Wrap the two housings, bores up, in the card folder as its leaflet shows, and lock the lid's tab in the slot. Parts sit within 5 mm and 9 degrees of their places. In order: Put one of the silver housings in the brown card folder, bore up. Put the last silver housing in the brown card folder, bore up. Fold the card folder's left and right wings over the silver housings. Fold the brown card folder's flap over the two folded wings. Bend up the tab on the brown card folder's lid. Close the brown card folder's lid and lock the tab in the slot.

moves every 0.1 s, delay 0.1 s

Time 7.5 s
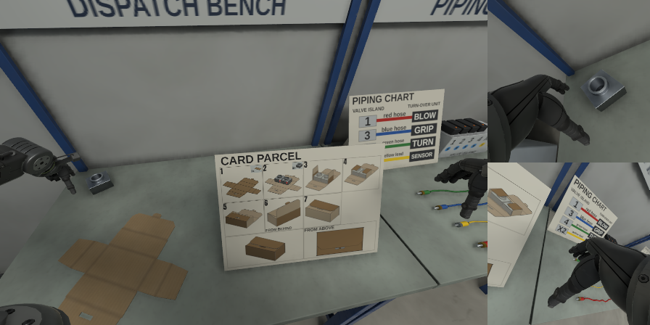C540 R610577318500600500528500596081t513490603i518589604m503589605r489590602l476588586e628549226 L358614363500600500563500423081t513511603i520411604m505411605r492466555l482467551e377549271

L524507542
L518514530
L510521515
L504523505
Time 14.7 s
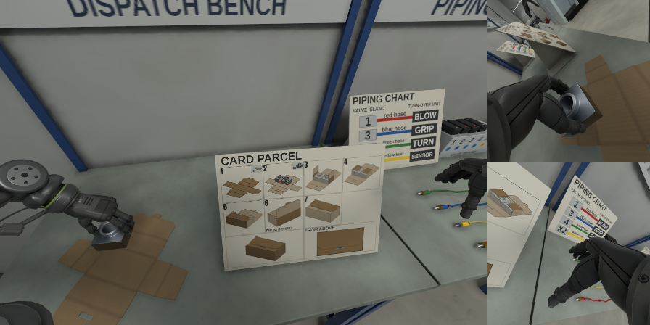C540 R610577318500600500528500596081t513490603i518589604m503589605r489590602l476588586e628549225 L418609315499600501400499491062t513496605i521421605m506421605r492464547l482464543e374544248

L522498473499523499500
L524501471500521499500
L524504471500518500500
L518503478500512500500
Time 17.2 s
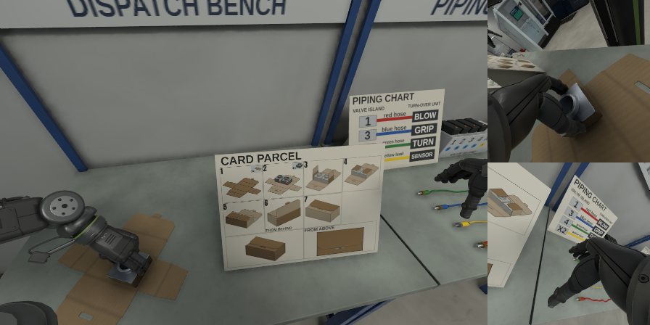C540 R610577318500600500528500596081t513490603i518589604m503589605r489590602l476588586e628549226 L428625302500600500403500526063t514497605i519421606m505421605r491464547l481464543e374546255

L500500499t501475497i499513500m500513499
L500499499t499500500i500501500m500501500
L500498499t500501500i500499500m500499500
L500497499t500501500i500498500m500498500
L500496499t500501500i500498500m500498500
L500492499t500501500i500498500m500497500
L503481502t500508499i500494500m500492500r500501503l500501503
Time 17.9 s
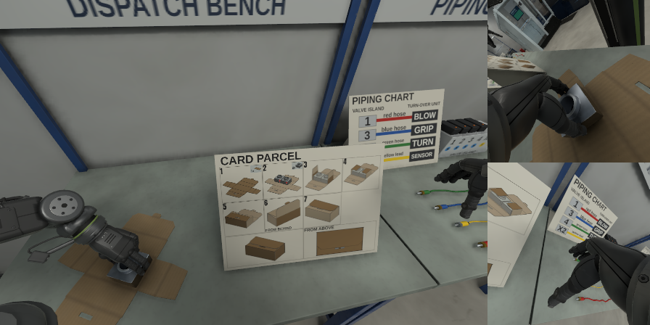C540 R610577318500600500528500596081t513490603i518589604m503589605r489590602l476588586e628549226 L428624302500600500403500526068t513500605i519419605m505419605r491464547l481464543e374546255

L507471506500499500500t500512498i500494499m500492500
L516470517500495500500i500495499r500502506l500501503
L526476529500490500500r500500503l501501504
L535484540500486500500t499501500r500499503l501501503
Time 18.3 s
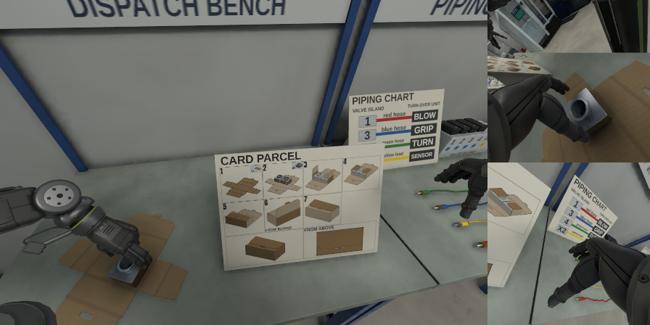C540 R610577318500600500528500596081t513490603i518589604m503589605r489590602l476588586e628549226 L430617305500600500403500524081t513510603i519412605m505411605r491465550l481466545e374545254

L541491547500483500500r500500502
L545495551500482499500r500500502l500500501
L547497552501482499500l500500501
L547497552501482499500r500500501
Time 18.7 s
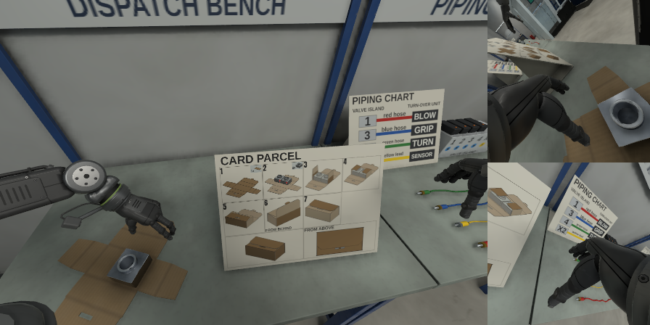C540 R610577318500600500528500596081t513490603i518589604m503589605r489590602l476588586e628549226 L440613317499600499400499509081t513511603i519411604m505410605r491465553l482466548e375551268

L547498552501482499500r500501501
L547498552501481500500e526520552
L548498553502481500500e531517552
L548497553502481500500
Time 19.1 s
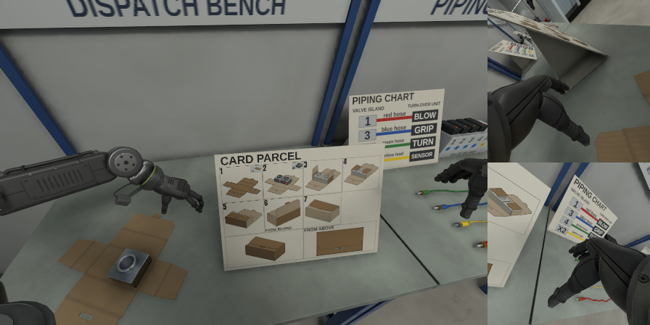C540 R610577318500600500528500596081t513490603i518589604m503589605r489590602l476588586e628549226 L458613337500600498401499486081t513511603i519411604m505410605r491466555l482466549e382559285

L547497553502482500500
L547497553501482500500
L547498553501482500500
L547498552502482500500
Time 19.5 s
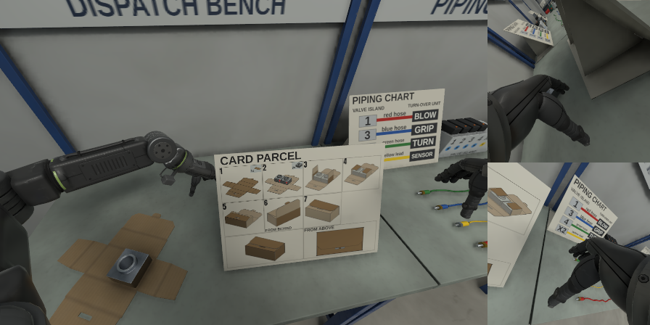C540 R610577318500600500528500596081t513490603i518589604m503589605r489590602l476588586e628549225 L473612354500600499406499466081t512511603i519411604m505410605r491466555l482466549e394563301

L547498552502482500500e552505538
L545499551502482500500e553501534
L543501549502483500500
L538505543502486500500
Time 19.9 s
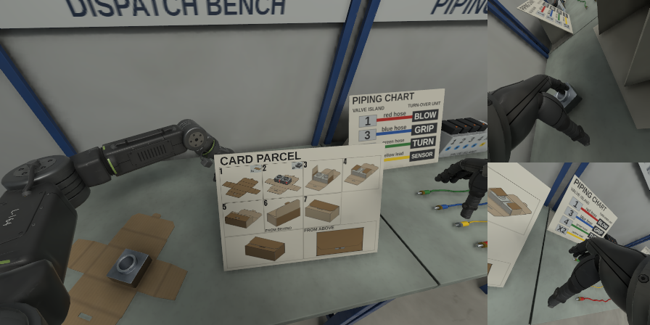C540 R610577318500600500528500596081t513490603i518589604m503589605r489590602l476588586e627549225 L489611372500600498415499447081t512511603i519411604m505410605r491466555l482466549e411565314

L533507536502490500500
L521506524
hold
hold
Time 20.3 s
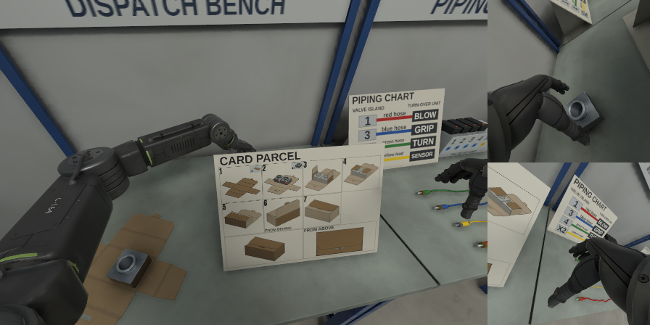C540 R610577318500600500528500596081t513490603i518589604m503589605r489590602l476588586e627549225 L499613384500600499422499437081t512511603i519411604m505410605r491466555l482466549e426566321

hold
hold
hold
L500500499
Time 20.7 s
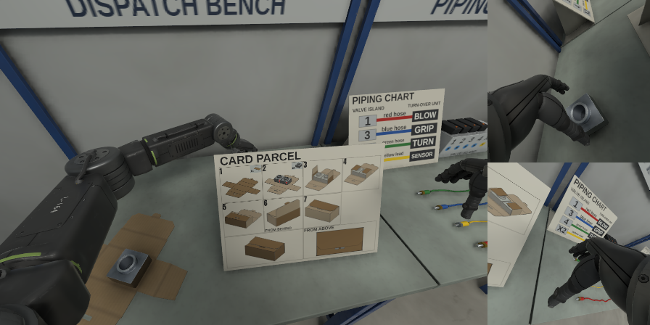C540 R610577318500600500528500596081t513490603i518589604m503589605r489590602l476588586e627549225 L501613386500600500423500436081t512511603i519411604m505410605r491466555l482466549e428567322

hold
L499500500
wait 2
L499500499
hold
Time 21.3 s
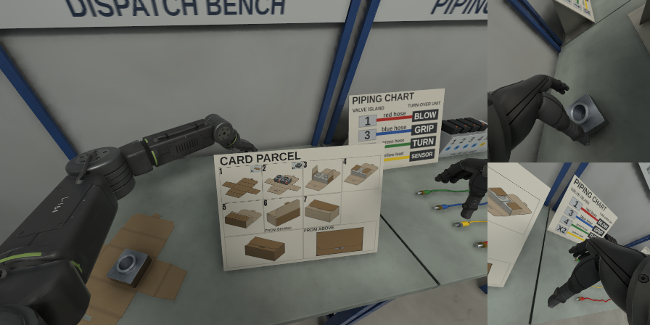C540 R610577318500600500528500596081t513490603i518589604m503589605r489590602l476588586e627549225 L501614386500600500423500436081t512511603i519411604m505410605r491466555l482466549e428567322

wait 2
L498511499500501500500
L498522500
L497528500500502500500
L498527500500502500500
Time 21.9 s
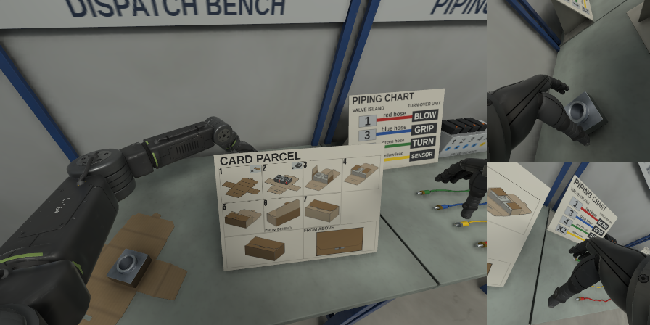C540 R610577318500600500528500596081t513490603i518589604m503589605r489590602l476588586e627549225 L501617386500600500422500437081t512511603i519411604m505410605r491466555l482466549e428568321

L498521499
L498515499
L498508499
hold
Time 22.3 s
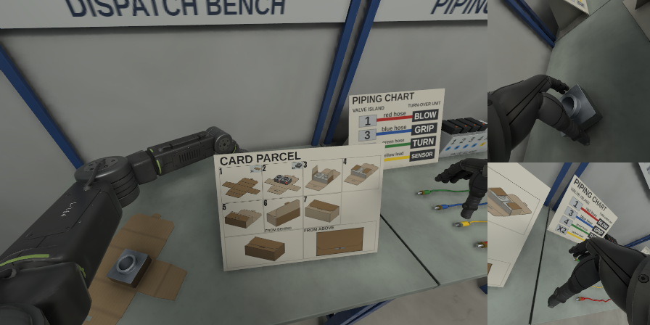C540 R610577318500600500528500596081t513490603i518589604m503589605r489590602l476588586e627549225 L500624386500600500421499438081t512511603i519411604m505410605r491466555l482466549e429572321

L499501499
hold
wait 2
Lt500495501i501508501m500505500l501501501
hold
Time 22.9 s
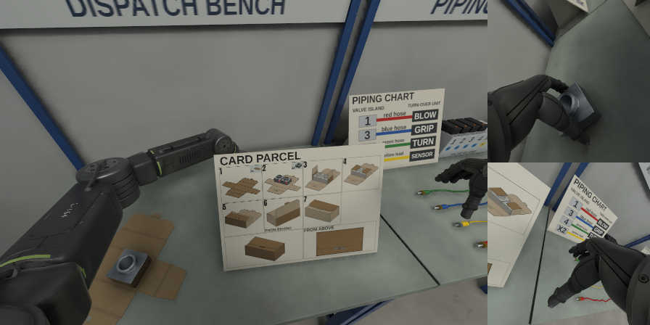C540 R610577318500600500528500596081t513490603i518589604m503589605r489590602l476588586e627549225 L500626387500600500421500438081t512511603i519411604m505410605r491466555l482466549e429573321

Lt500496501i500507501m500505500
Lt500493501i500505500m500505500
Lt500494500i499500500m500505500
Lt500495500i500499500m500505500
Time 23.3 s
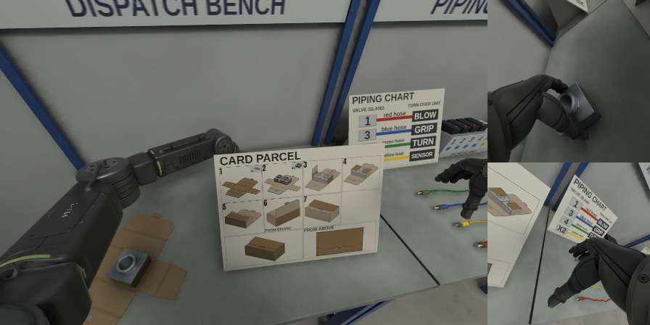C540 R610577318500600500528500596081t513490603i518589604m503589605r489590602l476588586e627549225 L500626387500600500421500438075t513505604i520419605m505416605r491466555l482467550e429573321

L499499499t500496500i500499500m500505500
Lt500495500m501500500
Lt500495500m500499500
Lt500501500m500501500
Lt501484500i500509501m499510500r500500499l500500499
Lt502466495i499519501m500520498r500500497l500500498
Lt503453488i498526500m500525496
Ll501500498
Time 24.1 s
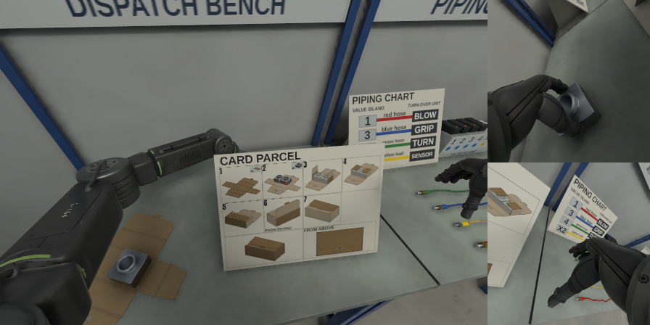C540 R610577318500600500528500596081t513490603i518589604m503589605r489590602l476588586e627549225 L500626387500600500421500438065t513497605i520420605m505420605r491466555l482467550e429573321

Lt504453486i498525498m499525495r500500498l501500498
Lr500500498
Lm499526495r500500498l500500498
hold
Li499525499r500500498l500500498
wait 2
Lr500499498l500499499
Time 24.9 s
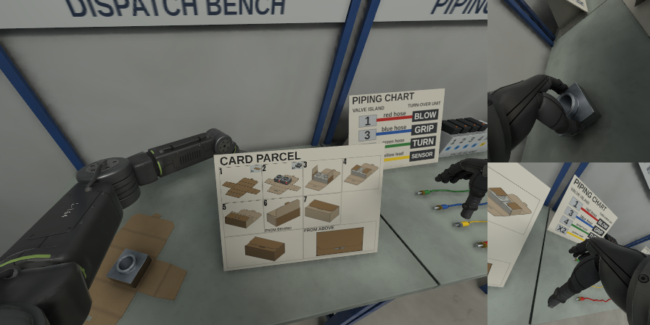C540 R610577318500600500528500596081t513490603i518589604m503589605r489590602l476588586e627549225 L500626387500600500421499439063t513496605i520421605m505421605r492466550l482467545e429573321

hold
L499499499
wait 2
R502502482500498500500 L499496499
R504504465500495500500 L499492499
R506506451500494500500 L499484499
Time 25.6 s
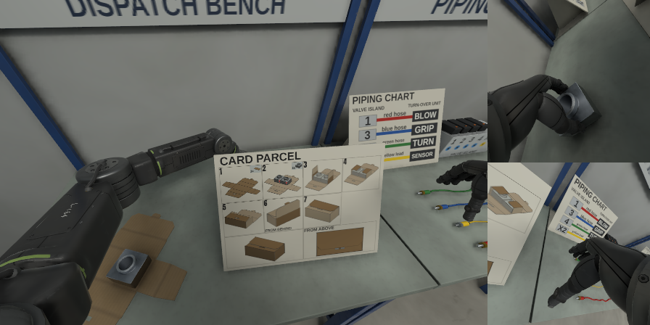C540 R610577316500600500528500596081t513490603i518589604m503589605r489590602l476588586e627549224 L500626386500600500421499439063t513496605i520421605m505421605r492466548l482466544e429572321

R507506447500493500500 L499474499
R507507445500493500500 L500462498501501499500e497482503
R507507445500493500500 L500454498
R507507445500492500500 L499464498
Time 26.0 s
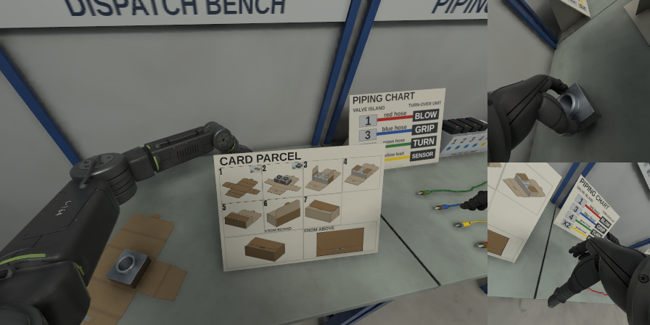C540 R612580298500600500520499598081t513490603i518589604m503589605r489590602l476588586e627552205 L500619386500600500421500439062t513496605i520421605m505421605r492466548l482466544e428570320

R506507448500493500500
R504505463 L499490499
R502502480499497501500
R500500492
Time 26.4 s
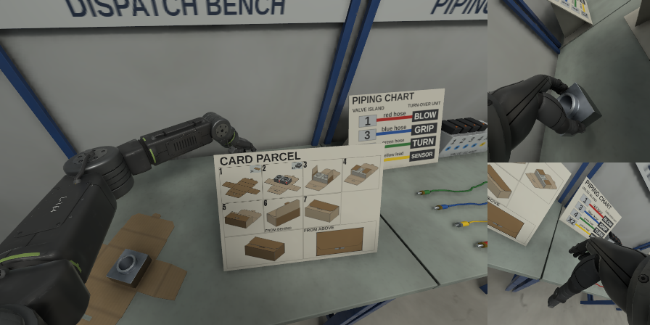C540 R614582284501600501513499599081t513490603i518589604m503589605r489590602l476588586e621554188 L500612387500600500421500439062t513496605i520421605m505421605r492466548l482466544e427566321

hold
R499499498500500500500
hold
hold
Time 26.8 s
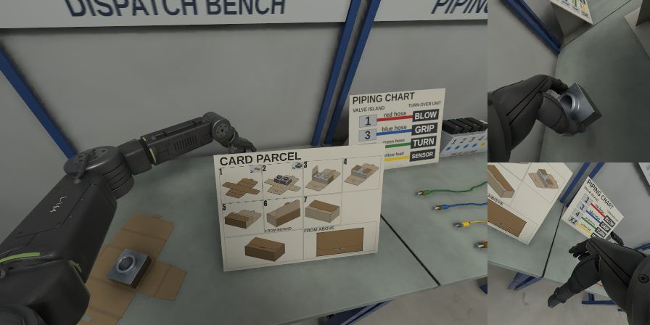C540 R615582282500600500512500599081t513490603i518589604m503589605r489590602l476588586e620554186 L500612386500600500421500439062t513496605i520421605m505421605r492466548l482466544e427566321

R499499498 L499495498
R499499497 L499495498t502453486r500499499l500499499
R499499496
hold
hold
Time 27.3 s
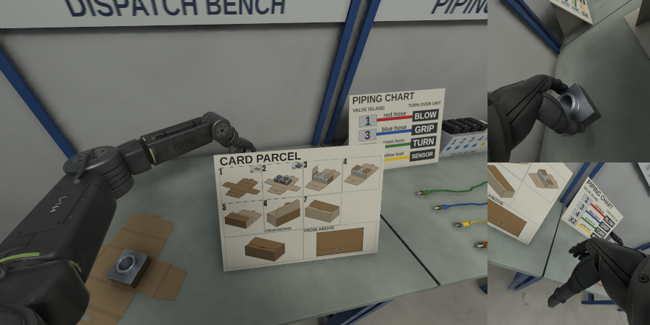C540 R614582282500600500512500599081t513490603i518589604m503589605r489590602l476588586e620555185 L500612386500600500421500439062t512496605i520421605m505420605r492465547l482465543e427566321

L499495498
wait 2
B499501502
B496505510
B490511523
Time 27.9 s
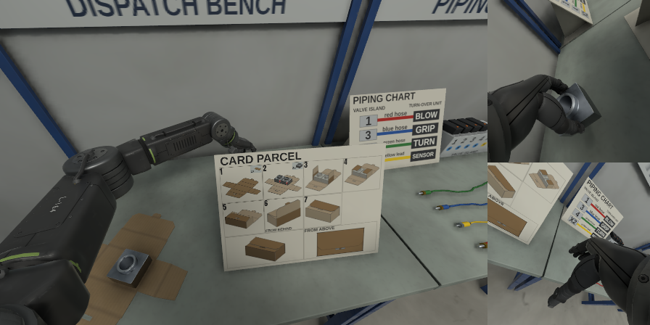C540 R614583282500600500512500599081t513490603i518589604m503589605r489590602l476588586e620555185 L500612386500600500421500439062t512496605i520421605m505420605r492465547l482465543e427566321

R496497498 B484517537
B479523549
Lt505454487r500499500 B475528559
B471531566
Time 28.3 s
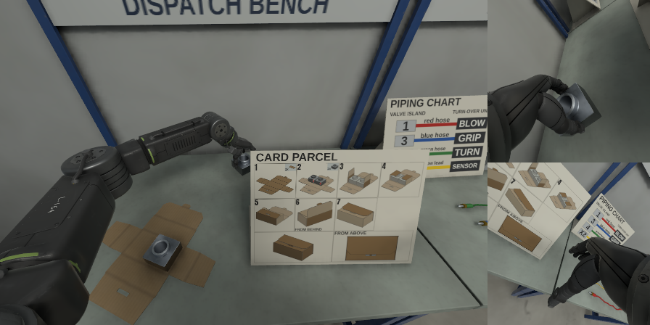C540 R614582282500600500512500599081t513490603i518589604m503589605r489590602l476588586e620555183 L499612386500600500421500439062t512496605i520421605m505420605r492465547l482465543e430566323

B469532570
B468533572
B468533572
B469532569
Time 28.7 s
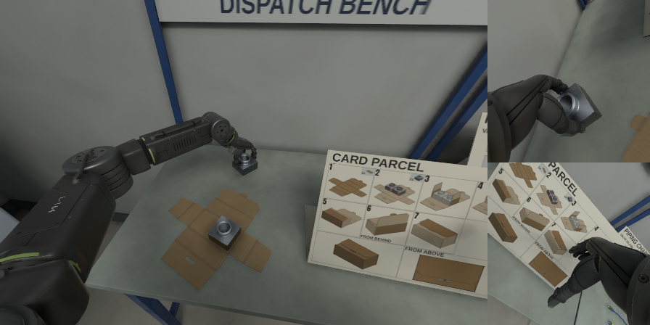C540 R614582282500600500512500599081t513490603i518589604m503589605r489590602l476588586e621555182 L500612386500600500421500439062t513496605i520421605m505421605r492464547l482465543e432566324

B472529563
B477525554
B482520543
B487514530
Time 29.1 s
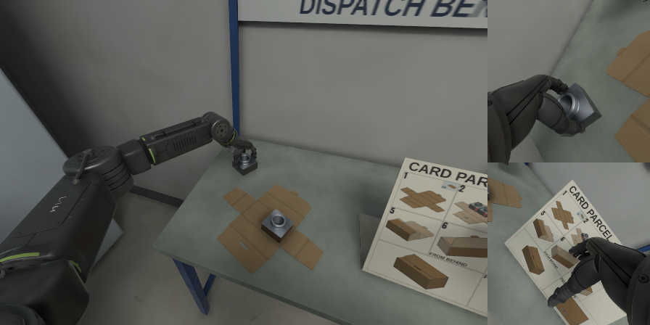C540 R615582282500600500512500599081t513490603i518589604m503589605r489590602l476588586e622555184 L500612386500600500421500439062t513496605i520421605m505421605r492464547l482465543e431566323

B493508517
hold
hold
hold
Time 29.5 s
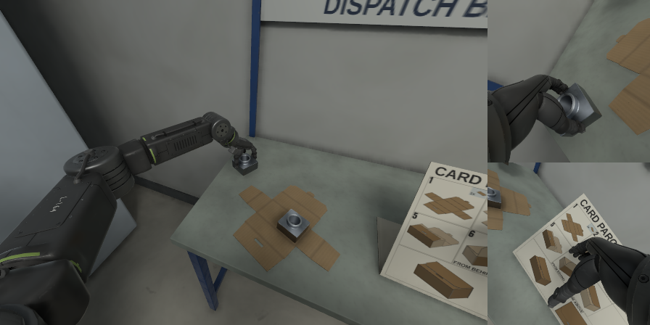C540 R615582282500600500512500599081t513490603i518589604m503589605r489590602l476588586e621555186 L500612387500600500421500439062t513496605i520421605m505421605r492464547l482465543e428566321

hold
hold
Lt503453486
hold
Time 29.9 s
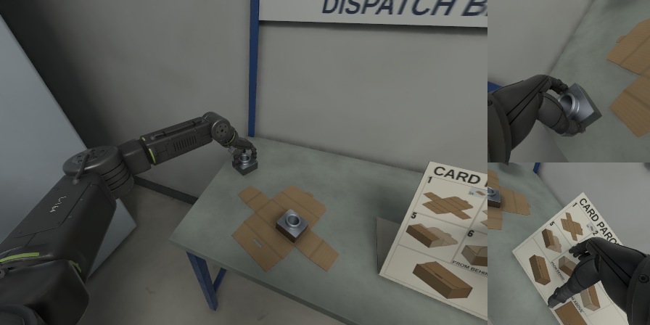C540 R614582282500600500512500599081t513490603i518589604m503589605r489590602l476588586e620555185 L500612386500600500421500439062t513496605i520421605m505421605r492464547l482465543e427566321

hold
hold
hold
R483511507501492500500 L509492480500499500500
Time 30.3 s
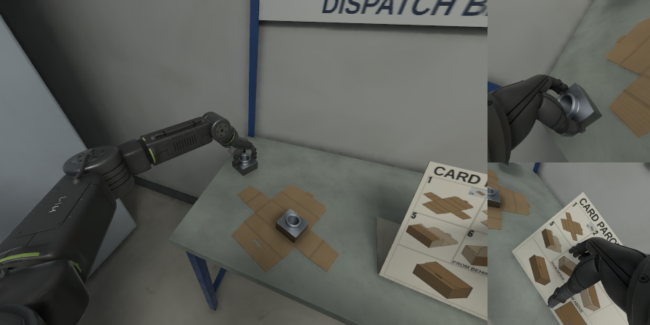C540 R614582282500600500512500599081t513490603i518589604m503589605r489590602l476588586e620555185 L500612386500600500421500439062t513496605i520421605m505421605r492464547l482465543e427566321

R467523516502484501500 L519489461500497500500
R455532523503478501500 L527487447500497500500
R451535524504477501500 L530486442500496500500
R450536525504476501500 L531486441500496500500
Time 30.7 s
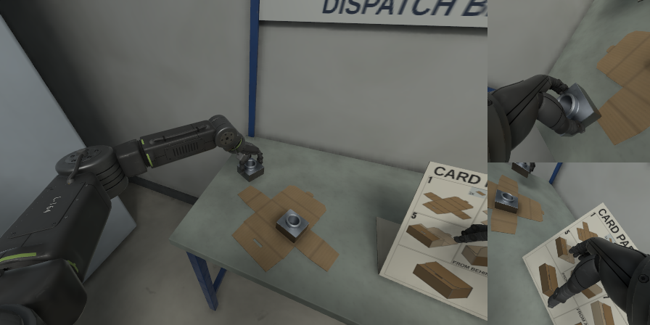C540 R605590288499600502495498600081t513490603i518589604m503590605r489590602l476588586e622554189 L506610375500600500422500437062t512496605i520421605m505421605r492464547l482465543e425565321

R449536525504476502500 L530486441500496499500
R449536526504475502500 L528490444500497499500
R450535525504476502500 L525495450500497499500
R458529520504480501500 L519499462e513501504
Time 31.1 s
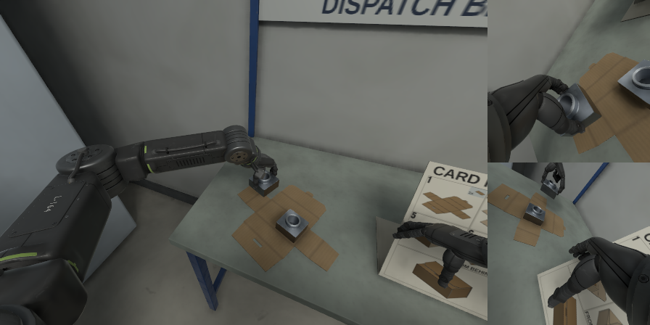C540 R590600296497600505471495596081t513490603i518589604m503590605r489590602l476588586e626554202 L515608358500600501425500434062t512496605i520421605m505421605r492464547l482465543e425565321

R466522516503485501500e504497537 L513502474e510502503
R474517512502489501500e502484534 L508502482e508502502
R478513510502490501500e500473534 L506503485e507504501
R482513508502491500500e498469534 L505503486e506503501
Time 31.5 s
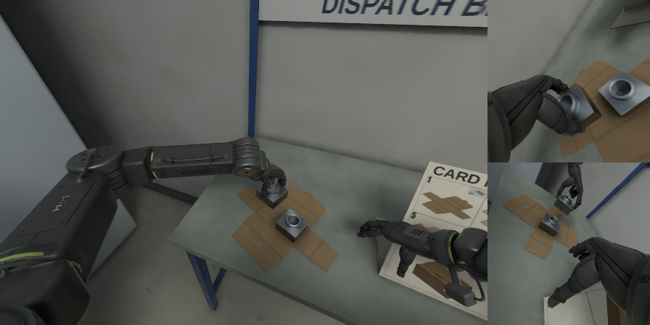C540 R577610303494600507451491587081t513490603i518589604m503590605r489590602l476588586e627554215 L521609348500600500426500432062t513496605i520421605m505421605r492464547l482465543e428566322

R477517511502489500500e495469544 L504502489500500500500e505503501
R469523515502486500500e490471558 Le504501501
R464526519502485500500e487480563
R463526519502488500500e485493559
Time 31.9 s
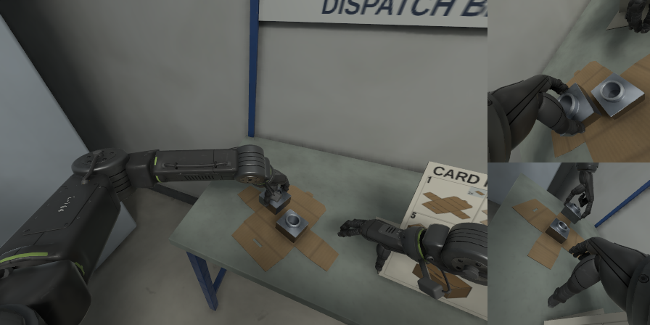C540 R569616308493599508440489579081t513490603i518589604m503590605r489590602l476588586e626545229 L522611345500600500426500432062t513496605i520421605m505421605r492464547l482465543e429567322

R471520513501492500500e488502543
R482511506
R491503501501498501500
hold
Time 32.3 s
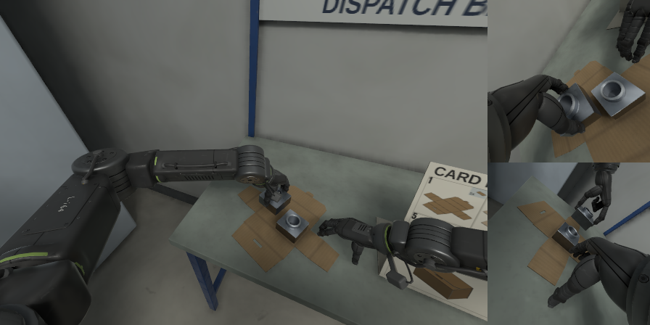C540 R561622312492599509433489573081t513490603i518589604m503590605r489590602l476588586e623543244 L523611344500600500426500432062t513496605i520421605m505421605r492464547l482465543e429567321

hold
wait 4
R499500499
hold
hold
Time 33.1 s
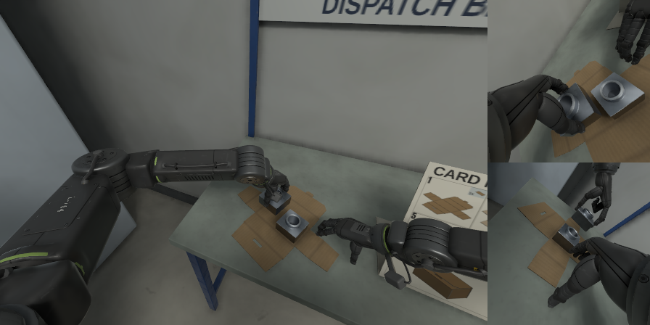C540 R560623313491599509433488573081t513490603i518589604m503590605r489590602l476588586e622543245 L523611344500600500426500432062t513496605i520421605m505421605r492464547l482465543e429567322

hold
L499507498
L499517498500499500500
L498524498
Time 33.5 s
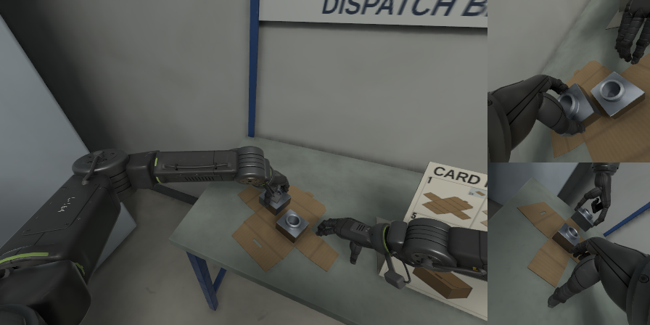C540 R560623313491599509433488573081t513490603i518589604m503590605r489590602l476588586e622544245 L522613345500600500426500432062t513496605i520421605m505421605r492464547l482465543e429568322

L499523498
L499520498
R498499498 L499516498
L499511498e502506499
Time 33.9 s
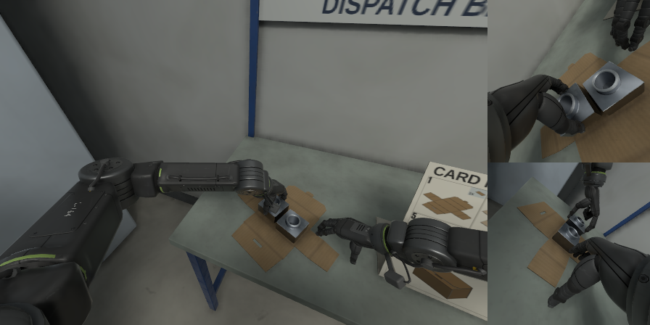C540 R560623313491599509433488573081t513490603i518589604m503590605r489590602l476588586e622544245 L522622344500600500427500432062t513496605i520421605m505421605r492464547l482465543e430573320

L499506498e502502500
Le502499501
hold
hold
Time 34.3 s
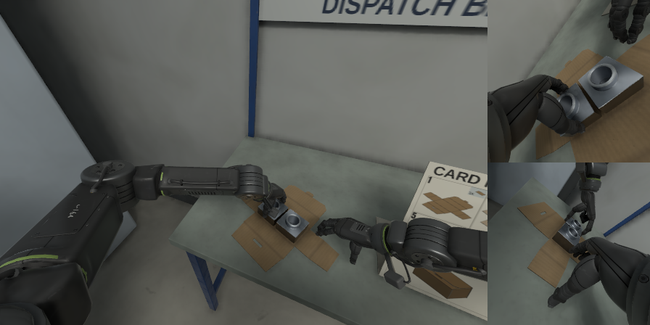C540 R560623313491599509433488573081t513490603i518589604m503590605r489590602l476588586e622544245 L522625344500600500427500432062t513496605i520421605m505421605r492464547l482465543e430574320

hold
L500500499t502464493i498519500m501519498
L500499499t500487500i499506501m500507500
L499498499t500501500i500499500m500499500
L499497499t500501500i500499500
L499496499t500501500i500498500m500498500
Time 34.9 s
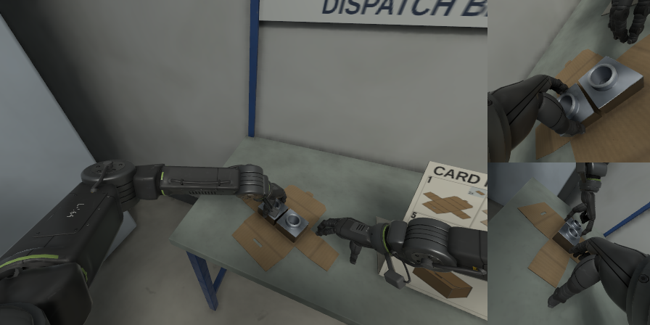C540 R560622313492599509433488573081t513490603i518589604m503590605r489590602l476588586e622544245 L523625345500600500427500432065t512497605i520420605m505420605r492464547l482465543e430574321

L499492499t500501500i500498500m500498500
L498482502t500504499i500495500m500494500r500501501l500500501
L495472506500501500500t501511499i500494500m500492500r500500503l501502502
L489472516501507499500t501513498i500495499m500494500r500501503l500502504
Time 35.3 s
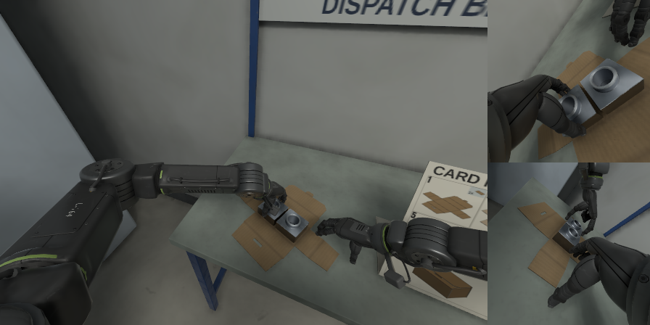C540 R560623313491599509433488573081t513490603i518589604m503590605r489590602l476588586e622544246 L522622345500600500427500432071t512500604i520416605m505416605r492464547l482465543e430573321

L483480527501513498500t500509498r500501506l500501503
R499499499 L476494539502519497500t500503499l500500502
L472505547502523497500r500501504l501500501
L471513550502524496500t500499500l500500501
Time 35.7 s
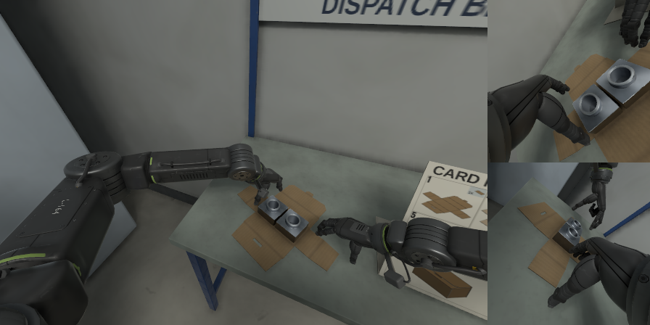C540 R560623313491599509433487573081t513490603i518589604m503590605r489590602l476588586e622543246 L518616353501600501419501441081t513511603i520413605m505411605r492466553l482467547e425568321

L471515549502522496500l500500501
L474515544502517497500r500500501l500500501
L477513538502512498500l500500501
L485509524502507499500l500500501
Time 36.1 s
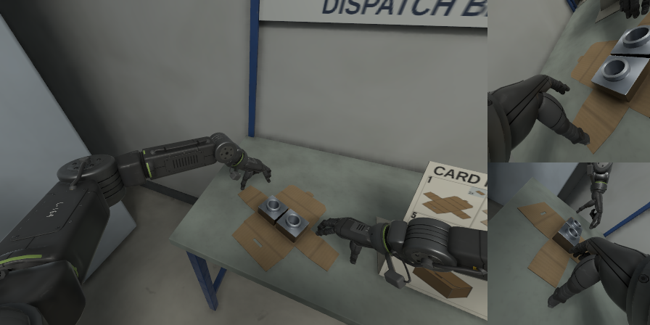C540 R560622313492599509433488573081t513490603i518589604m503590605r489590602l476588586e623543245 L509620369505600501407505464081t513510603i520413605m505411605r492466555l482467548e424570319

L492504512l500500501
Ll501500502
hold
hold
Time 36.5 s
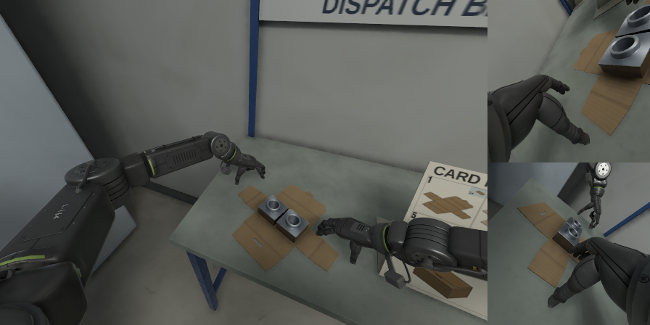C540 R560622313492599509433488573081t513490603i518589604m503590605r489590602l476588586e623543245 L505623375506600502405507470081t513510603i520413605m505411605r492466555l482467549e425572319

hold
hold
hold
L500500500
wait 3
